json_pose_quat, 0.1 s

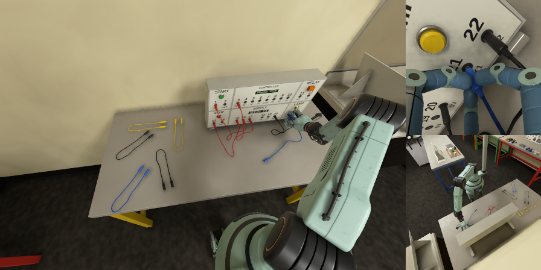R 587 -424 65, 88 0 -47, -47 0 -88, 8, tips 0 -11 130, 12 4 133, -13 3 132. Base. Head -9 54. Camera 40 199 762, 58 -9 -81, -15 -99 0
{"arm": {"position": [0.587, -0.424, 0.065], "rotation": [0.364, -0.605, 0.607, -0.365], "gripper": 0.008, "thumb": [0.000, -0.011, 0.130], "index": [0.012, 0.004, 0.133], "middle": [-0.013, 0.003, 0.132]}, "base": [0.000, 0.000, 0.000], "head": [-0.151, 0.949]}

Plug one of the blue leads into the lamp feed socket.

{"arm": {"position": [0.584, -0.425, 0.065], "rotation": [0.365, -0.605, 0.607, -0.364], "gripper": 0.021, "thumb": [0.000, -0.018, 0.133], "index": [0.016, 0.010, 0.133], "middle": [-0.016, 0.010, 0.133]}, "head": [-0.148, 0.948]}
